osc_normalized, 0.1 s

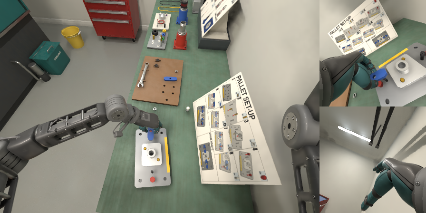R 604 -151 1691, 90 23 -37, 38 -1 92, 96, tips 15 -12 123, 21 106 124, 4 106 125, -13 107 122. L 435 72 998, 0 0 -100, -17 99 0, 23, tips 14 -27 124, 24 -64 126, 7 -65 125, -10 -43 56. Base. Head 6 60. Camera 225 7 1597, 49 5 -87, 11 -99 0

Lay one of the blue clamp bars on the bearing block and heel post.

[0.000, 0.000, 0.000, 0.000, 0.000, 0.000, -1.00, 0.000, 0.000, 0.000, 0.000, 0.000, 0.000, 0.000, 0.000, 0.000, 0.000, 0.000, 0.000, 0.000, 0.000, 0.000, 0.000, 0.000, 0.000, 0.83, 0.000, 0.000, 0.000, 0.000, 0.000, 0.000, 0.000, 0.000, 0.000, 0.000, 0.000, 0.000, -0.055, 0.001, 0.000, 0.000, 0.000]
